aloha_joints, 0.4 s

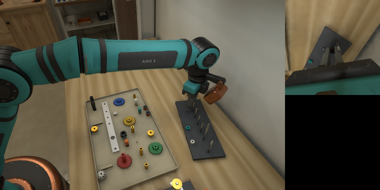R joints -7 30 70 0 79 57, 942 113 848, 0 0 -100, 76 64 0, 15. Camera 673 -363 1381, 10 72 -69, 98 -18 -4
[-0.128, 0.526, 1.227, -0.001, 1.385, 0.999, 0.13]

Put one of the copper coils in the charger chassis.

[-0.131, 0.528, 1.228, -0.001, 1.382, 1.002, 0.00]
